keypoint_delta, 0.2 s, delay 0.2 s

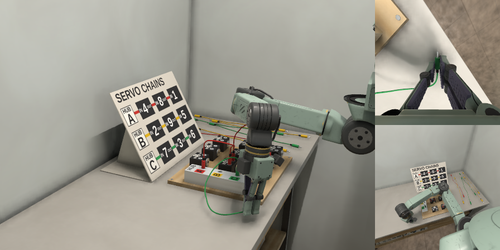R 181 565 1084, -7 100 -5, 46 -1 -89, 10. Base. Camera 604, 1 30 95, 100 -3 0

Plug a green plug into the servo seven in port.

R509501516493499487498500500 B500500500
